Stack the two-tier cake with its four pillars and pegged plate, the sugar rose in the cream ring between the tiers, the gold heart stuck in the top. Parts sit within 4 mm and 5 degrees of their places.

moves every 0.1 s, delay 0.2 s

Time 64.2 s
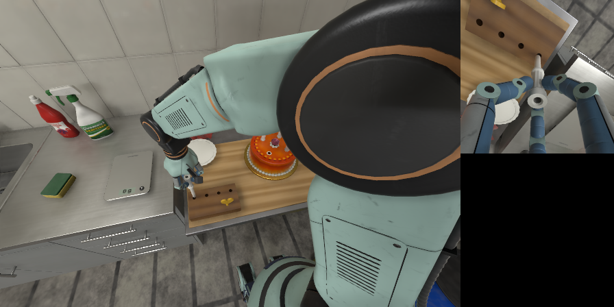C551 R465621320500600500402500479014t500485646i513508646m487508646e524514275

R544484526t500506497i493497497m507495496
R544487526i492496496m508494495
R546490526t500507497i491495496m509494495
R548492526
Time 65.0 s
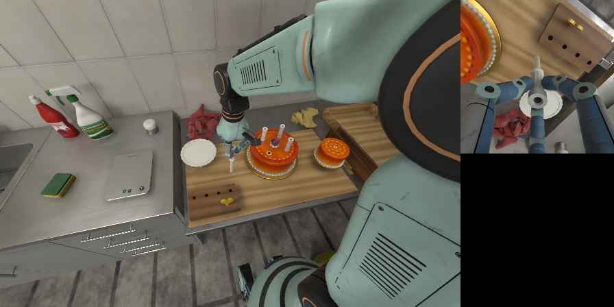C551 R502609342499600499402499479013t500486646i513507646m487507646e539510272

R548497529
R547498527t500506497i492496496m508495496
R543498525
R538499523
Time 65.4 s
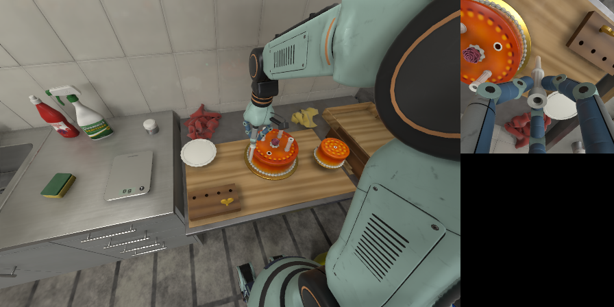C551 R523607355499600499402499479013t500486646i513507646m487507646e542511277

R529501516
R519503510
R508503504t500506497i493497497m507495496
Rt500504498i495498498m505496497
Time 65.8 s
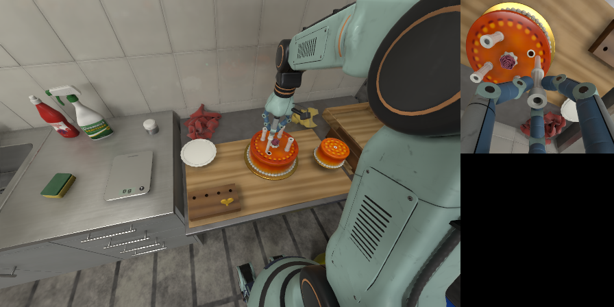C551 R540607364500600499402499479013t500486646i513507646m487507646e545513283

Rm506496497
Rt500505498
Ri494497497
R500504500
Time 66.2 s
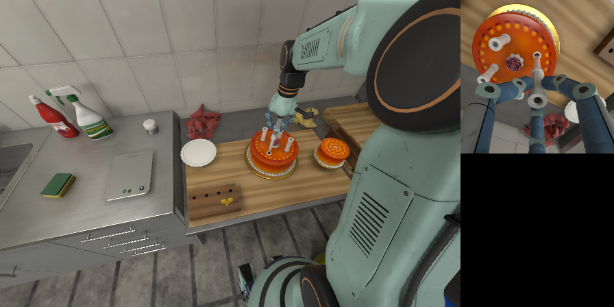C551 R542607365500600499402500479014t500485646i513508646m487507646e546514284

R500509500
R500511500
R500512500
R500518501
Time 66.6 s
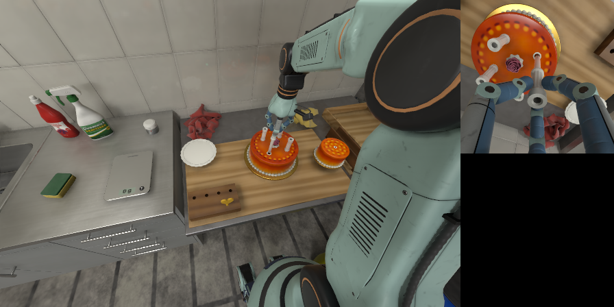C551 R542609365500600499402500479014t500485646i513508646m487507646e546514285

R501526501
R500533501
R499535501
R499529500t500506497m508496496
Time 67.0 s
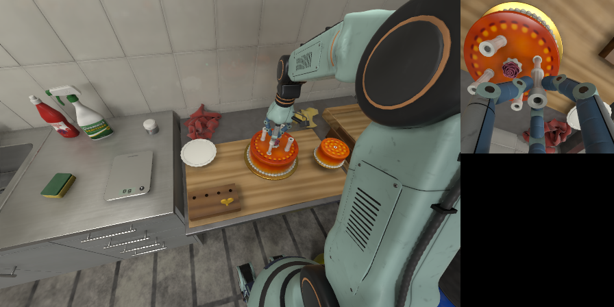C551 R542618365500600499402500479014t500485646i513508646m487507646e546516288

R500520500t500507497i493496497
R501512500t500505498i495497498m506497497
R501506500i494497497m507496497
hold
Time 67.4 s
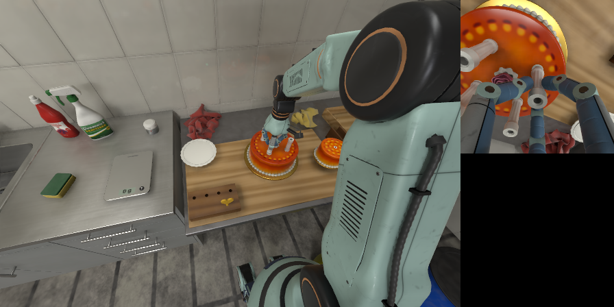C551 R542630365500600499402500479014t500486646i513508646m487508646e545519294

R500501500
Rt500506497i493496496m507495496
R500501500t500505498i494497497m506496497
Rt500504498i495497497m505497497
R500501500t500501499i498499499m502499499
Rt500499500i501501500m499501500
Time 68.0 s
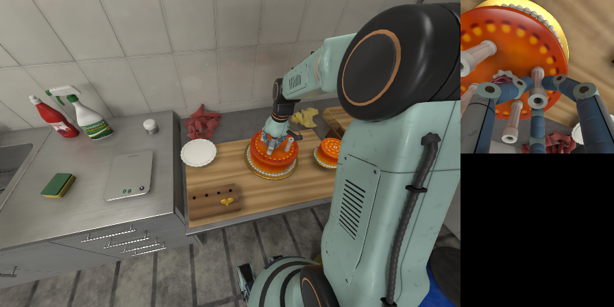C551 R542632365500600500402500479014t500485646i513508646m487508646e545519294

Rt500497500i503502500m497502500
Rt500495500i504503500m496503500
Rt500488500i510506500m490505500
Rt500491501i507504501m492504501
Rt500494500
R500499500m498501500
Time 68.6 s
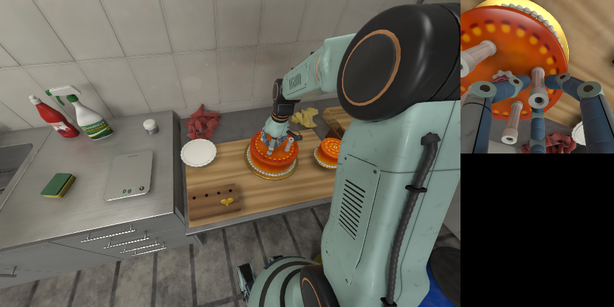C551 R542632365500600500402500479026t500479646i518511646m482511646e545519294

R500494500
R500487500t500494500i505503500m495503500
R499479500t500482500i516509500m485509500
R496474500t500472500i525514500m475514500
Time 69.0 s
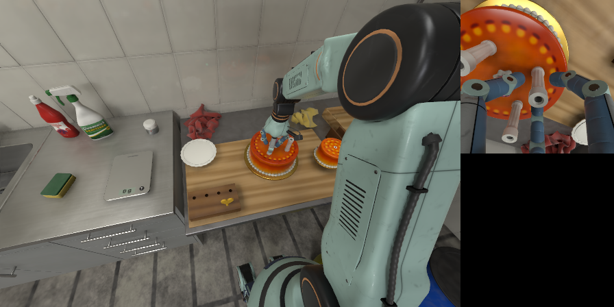C551 R542630365500600500402500479037t500473646i523513646m477513646e545519293

R483478502500501500500t500465500i531518500m469518500
R468487505t500464500i534519500m466519500
R457494507500501500500t500476500i526515499m474515499
R452500508500502500500t500486500
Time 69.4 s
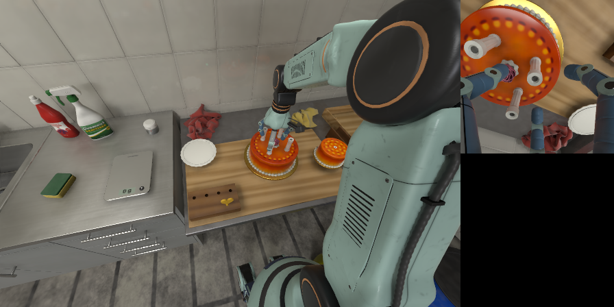C551 R539621366500600500402500479090t500445647i545526647m455526648e544517290

R450503508t500494500m495503499
R452504507500501501500
R453507507500501501500t500498499
R453510508500502501500t500500499
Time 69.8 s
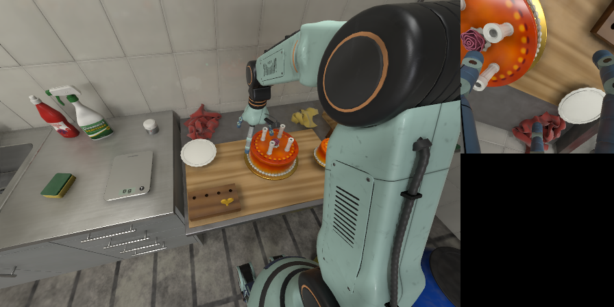C551 R518620369501600500402501482142t500419647i571541646m429541647e538520293

R452514508
R452516508500501501500
R454518508501502501500
R454520508
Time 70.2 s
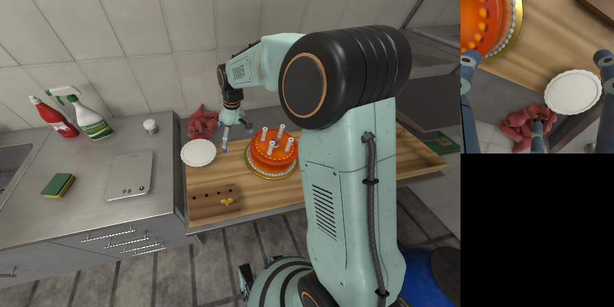C551 R497624372501600499401501484142t500418646i571541646m429541647e528526300

R455521508500501500500
R456521508500501500500
R459522507501502501500
R464522505
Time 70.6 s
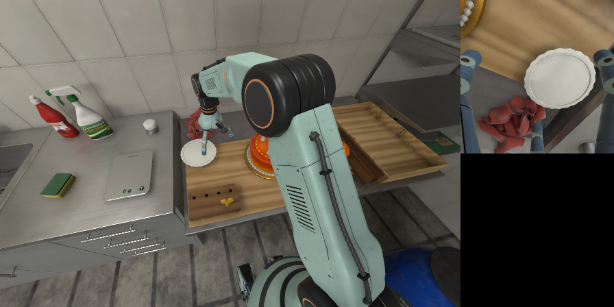C551 R477633376501600499401501486142t500418646i571541646m429541647e517537307

R474519503
R486514503
R494507501
R499502500
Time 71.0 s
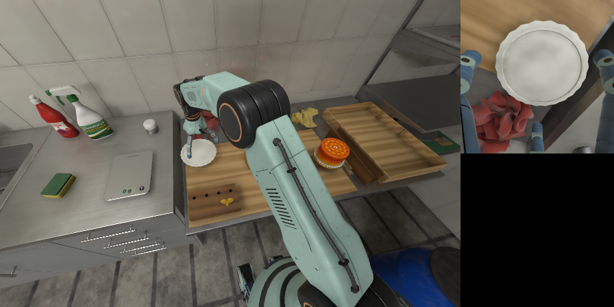C551 R462642378501600500401501488142t500418646i571541646m429541647e508548311

hold
R501500500500501500500
hold
R500500500
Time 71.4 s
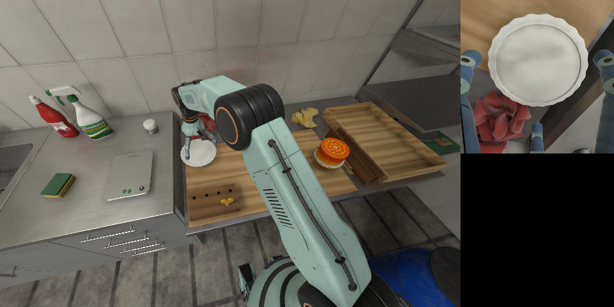C551 R460644378500600500401500488142t500418646i571541646m429541647e507550312

hold
Rt500495498i504502498m496502498
Rt500486493i512507493m488507493
Rt500478485i520511486m480512486
Rt500478483i520512484m480512484
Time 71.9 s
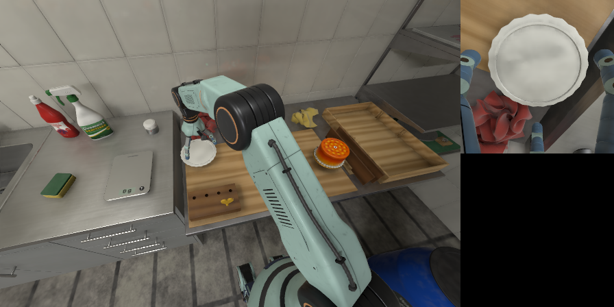C551 R460644378500600500401500489142t500416645i573542646m427542646e507550312

Ri514508488m486508488
hold
hold
hold
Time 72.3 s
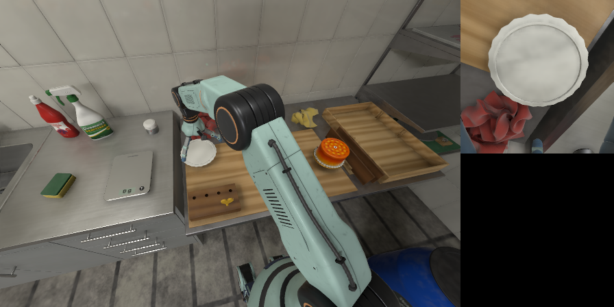C551 R460644378500600500401500489142t500392628i594554630m406554630e507550312

R500507501t500504503i497498502m503498502
R499516501t500502502i497498503
R499525500t500503503i497498502
R499530499t500502502i497498503m502499502
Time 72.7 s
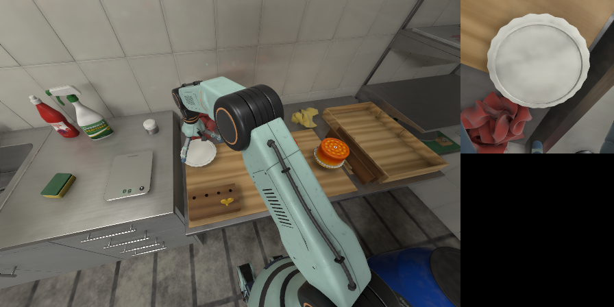C551 R460646378500600500401500488142t500393628i593554630m407554630e507550312

R500527499t500501500i499500500m501500500
R500519500t500501500
R499514500
R499511500
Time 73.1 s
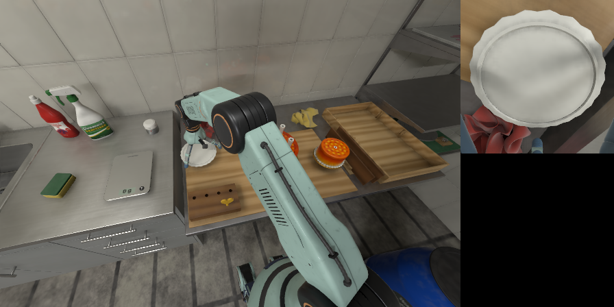C551 R460657378500600500401500488142t500395630i591552632m409552632e505555315

Rm498501499
R500502500
hold
Rt500511509i489494508m511494508
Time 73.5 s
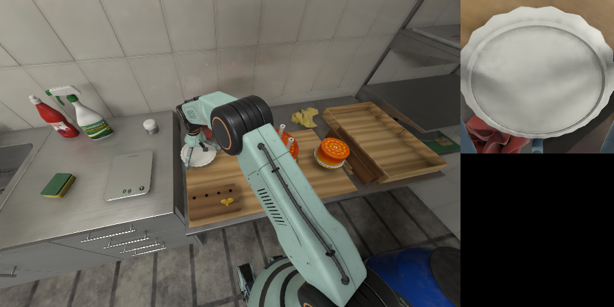C551 R460661378500600500401500489142t500395630i591553632m409553632e504558316

Rm511494508
Rt500511509i490494508m509494507
Rt500503503m506496505
Rt500499499i498499501m503498502
Rt500502500i494496503m507496504
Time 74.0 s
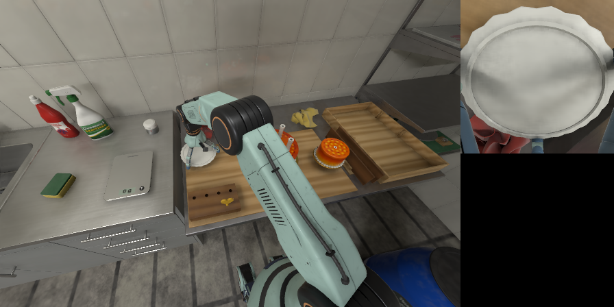C551 R460661378500600500401500489142t500405639i582548639m417548638e504558316

Rt500506502i490494505m511494505
Rt500508504i488493506m512494506
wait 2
R500493500
R501485500499499500500
R508476500498499503500
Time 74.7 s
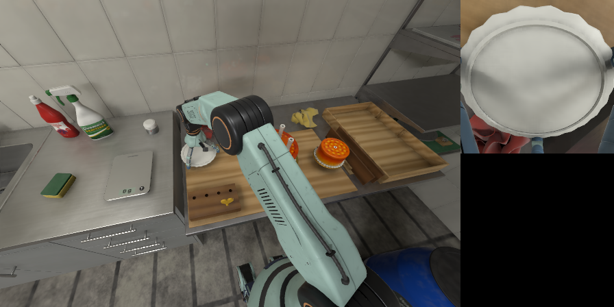C551 R460661378500600500401500489142t500406639i581546639m419547639e504558316

R518470499495500506500
R530466499493500508500
R537465500492500509500
R541464501492500509500
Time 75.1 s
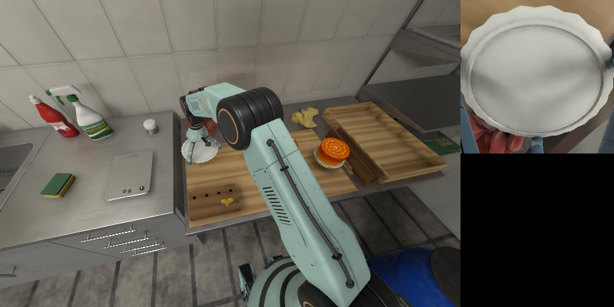C551 R463651378496600496401495488142t500406639i581546639m419547639e509551314

R541466502492500509500
R543465502491500509500i490495505m509494505
R545464501491500509500
R546466501492500509500
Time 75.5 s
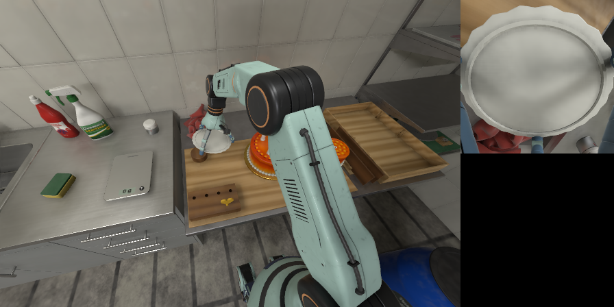C551 R480636378482597486403480489142t500406639i581546640m419547639e522541313

R546469500492500509500
R543471500492500509500
R537473500492500508500
R527479500494500506500
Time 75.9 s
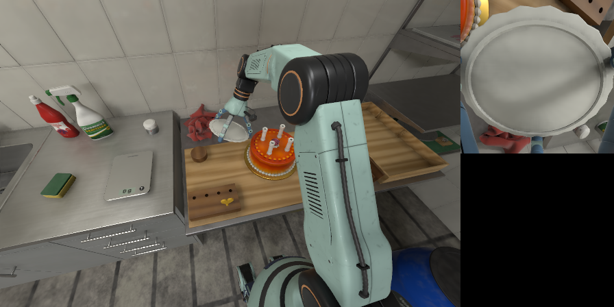C551 R499621378469591474406466493142t500406639i580546640m419546639e536536313

R517488500496500504500
R508495500
hold
hold
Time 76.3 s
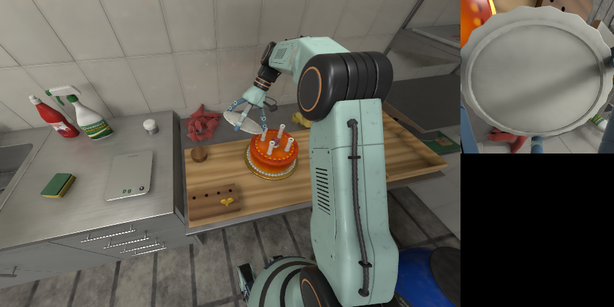C551 R511612378460585467410456496142t500406639i580546640m419546639e543537314

R505501500501500498500t500508504i491494505m509495505
R512503499503500496500
R521506499506500493500
R529509498508500490500
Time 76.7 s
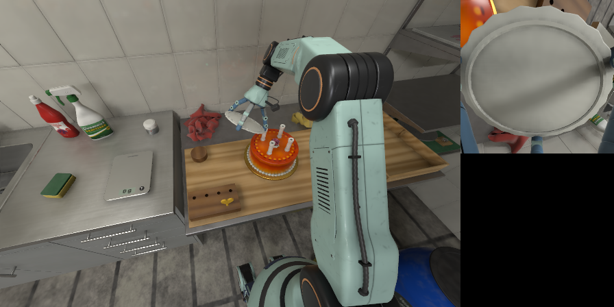C551 R513612377461586467410457496142t500406639i580546640m419546639e544537314

R535510498509501488500
R539511498510501487500
R540511499511501486500
R539511499511501486500
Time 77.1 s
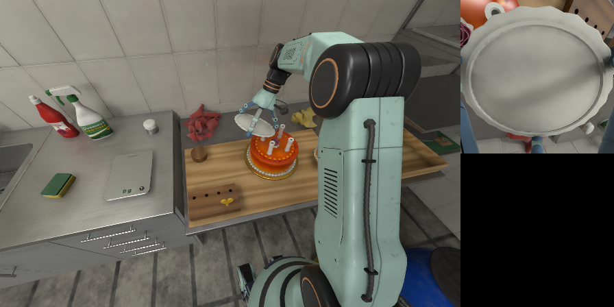C551 R525616377472593477405470493142t500406639i580546640m419547639e545531309

R536510499510500487500
R530509498509500488500
R522508498507501491500
R512506499504500495500
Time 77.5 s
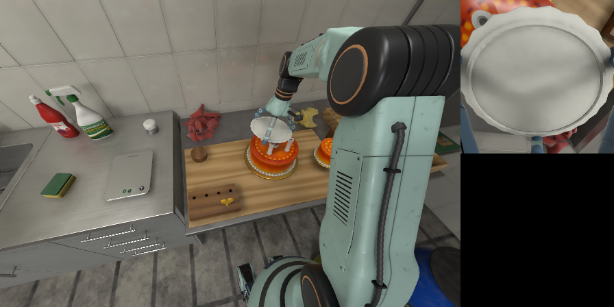C551 R542621377490599492401490490142t500406639i580546640m419547639e548525302

R505503500502500497500
R501501500
R500500500
hold
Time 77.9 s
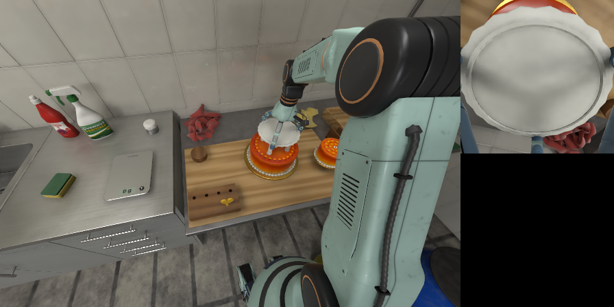C551 R549624377499600499400499491142t500406639i580546640m419547639e548523299

hold
R500501500
R500502500
R500503500
R500503501501501500500
R500504501
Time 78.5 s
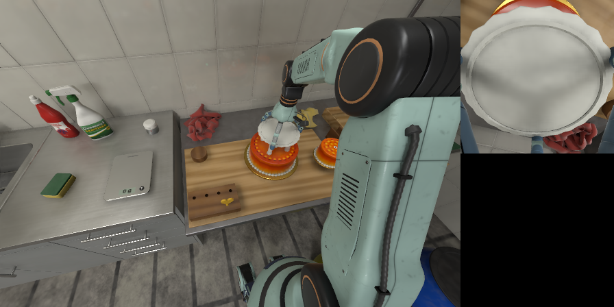C551 R549625377500600499400500491142t500406639i580546640m419547639e548523300

R500504501
R500504501t500509504i492494505m508494505
R500504501
R500504500
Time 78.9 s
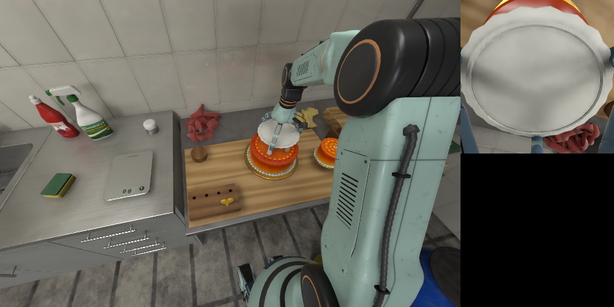C551 R549626377500600500400500492142t500406639i580546640m419547639e548523300

hold
R500501500
hold
hold
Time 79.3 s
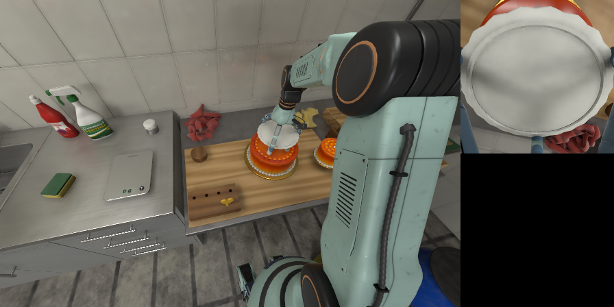C551 R549628378500600500400500491142t500407639i581546640m418547639e548524301

Rt500506503i493496504m506496504
Rt500502501i498499501m502499501
Rt500499499i501500499m499500499
Rt500497498i503501498m497501498
Rt500495496i504502496m496502496
Rt500489491i511506492m490506492
Rt500492493i509505494m492505494
Rt500495496i506504496m495503496
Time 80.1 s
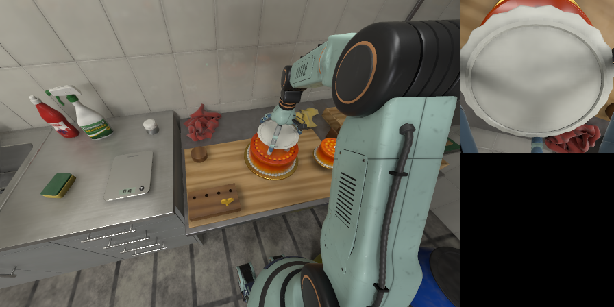C551 R549628378500600500400500492142t500402636i584548637m415549636e548524301

R500499499i501501499m499501499
R500495499
R501489499t500505505i495497503m506497504
R507486499t500511509i489494508m511494508
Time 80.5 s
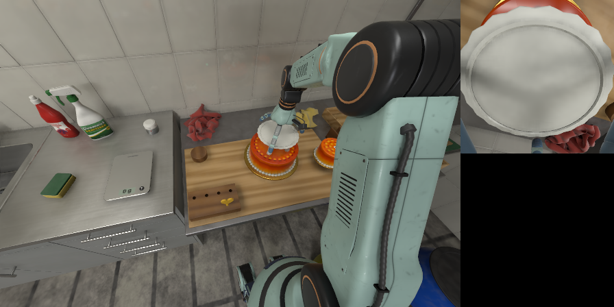C551 R549628377500600500400500492142t500395630i592553632m409552632e548524301

R516485499t500511509i489494508m511494508
R530487497500502500500t500512509i490495508m510494508
R543491496499505499500t500511507i489494508m510494508
R549495497499507499500t500511506i490494507m510494506
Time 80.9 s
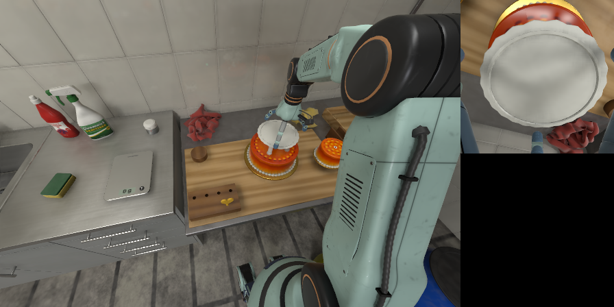C551 R554622377500600500400500492142t500406639i582547639m419547639e549522299

R549500498500509500500t500510504i490494505m507496504
R549505497500511500500i495497502m505497502
R550509495500513499500i497498501m503498501
R548512495500514499500t500495498i496497502m506497502
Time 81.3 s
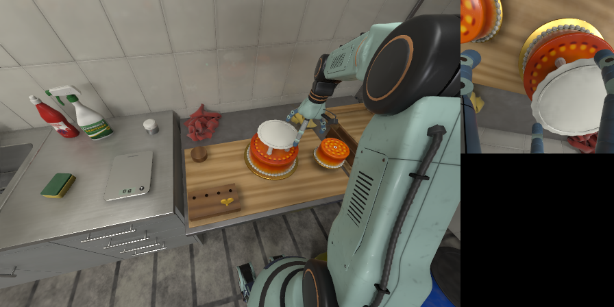C551 R576620375499600500400499504142t500419646i571541646m429541646e556522298

R547515496500515499500t500499500i490494503m510494503
R548515496500516499500t500501500i499499500m501499500
R547515496500515499500t500507502i496498501m503498501
R544514496500514499500t500502500i505503498m495503498
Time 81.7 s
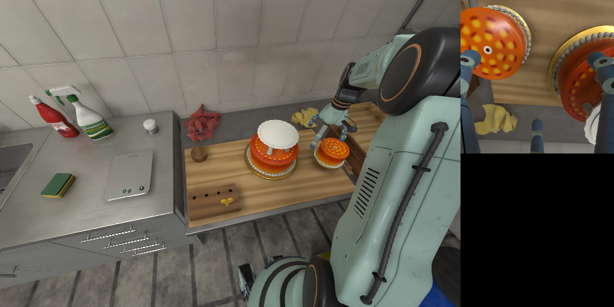C551 R597626373500600500403500526137t500418646i564537649m436537648e565525301

R536514496500512500500
R523513498500508500500
R512512499500504499500
R504506500
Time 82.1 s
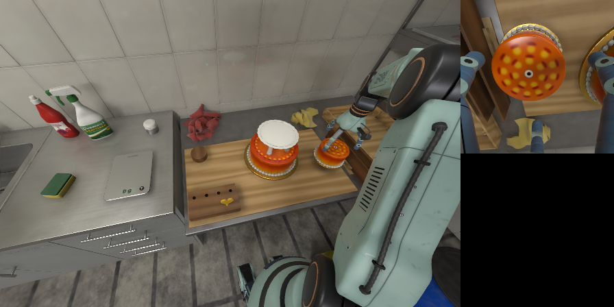C551 R614632372499600499410500544140t500422646i567539647m433539647e574531304

hold
R500500500
hold
R500501500
R500506499
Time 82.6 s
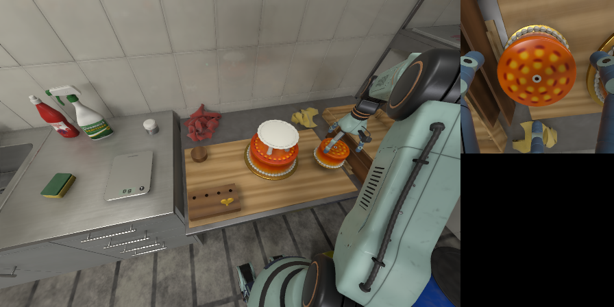C551 R616635372500600499411501546141t500421646i568539647m432539647e576533305

R501513499500501500500
R501519499
R501522499
R500519499
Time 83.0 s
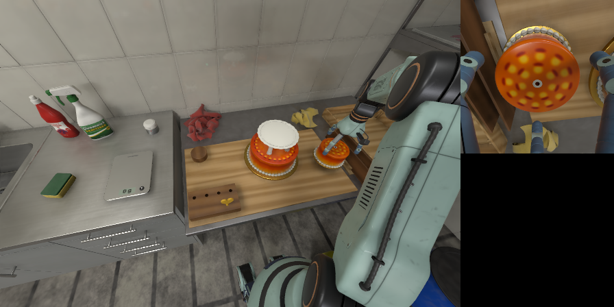C551 R617638371500600499412501547141t500421646i568539647m432539647e577534306

R499513500
R499507500501500500500
R500502500
hold
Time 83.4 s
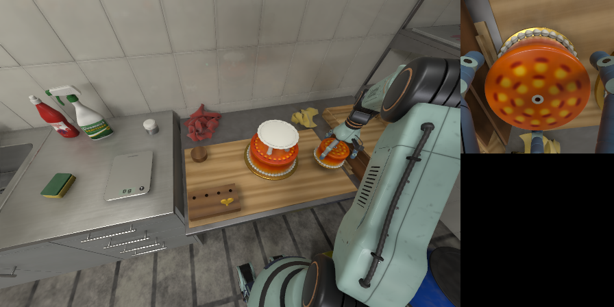C551 R616646371500600499412501547141t500421646i568539647m432539647e578536309

Rt500506500i495497500m505497500
Rt500514500i490494500m511494500
Ri490494500
Rt500508500i490495500m510494500
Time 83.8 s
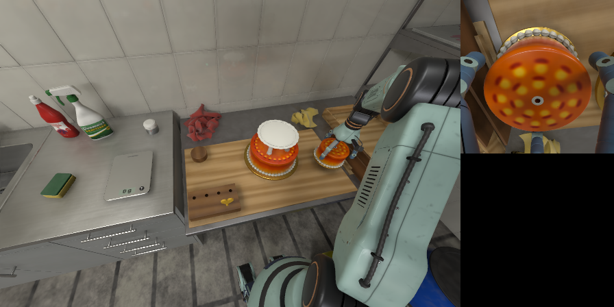C551 R617646371500600500412500547134t500425646i565537647m435538647e578536309

Rt500505500i496498500m504498500
Rt500496501m504498501
Rt500501502i490494502m511494502
Rt500508502i482490501m518490501
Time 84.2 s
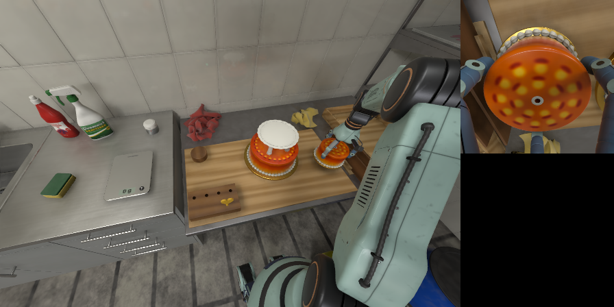C551 R617646371500600500412500547117t500434646i558533647m442533646e578536309

Rt500510502i481490501m519489501
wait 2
Rm519490501
R500499500
R500495500
R499487501
R496473502
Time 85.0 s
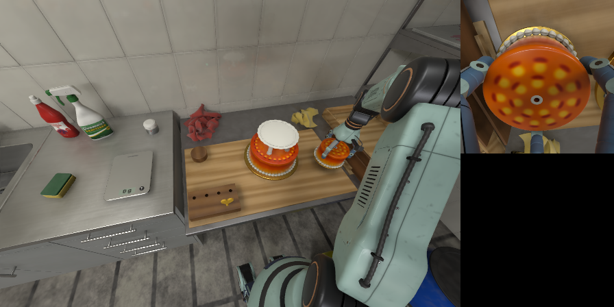C551 R616646371500600500412500547115t500434648i557532647m444532647e578536308

R491462503
R485455504
R480455505
R474456505
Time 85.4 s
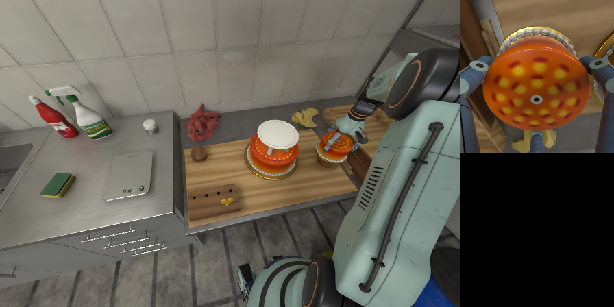C551 R614633372500600500412500547115t500433648i557531647m444532647e576532305

R470459505
R465464504
R461469503
R457475503
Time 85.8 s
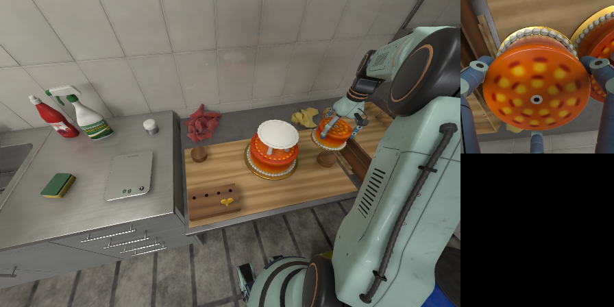C551 R602615374501600500412500547115t500433648i557531647m444532647e568525300

R453480503
R451488502
R450493502
R450497503
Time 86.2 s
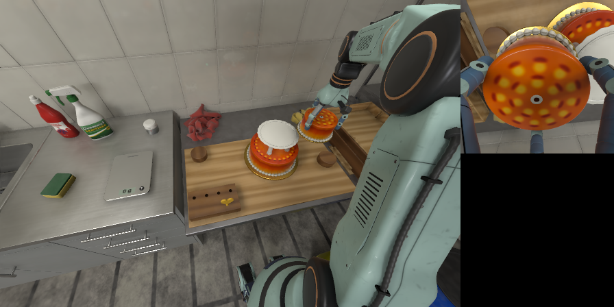C551 R582605376501600500412501547115t500433648i557531647m444532647e560521295

R451500504
R454505503
R459508502
R472508502
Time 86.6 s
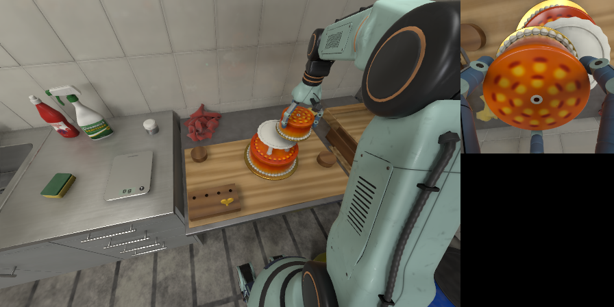C551 R560605377501600500412501547115t500433648i557531647m444532647e552519294

R484507502t500509501i481492501m519491501
R494504501
hold
hold
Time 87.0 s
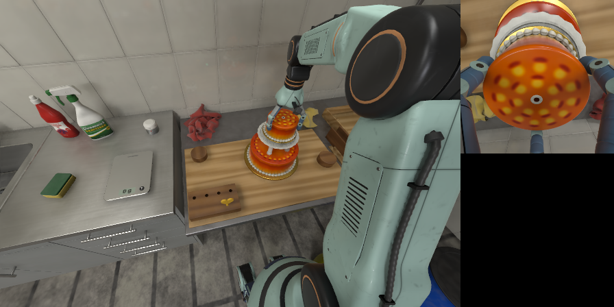C551 R550609378501600500412501547115t500433648i557532647m444532647e548520295

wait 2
R500500499
R500502499
R500503499
R499503499
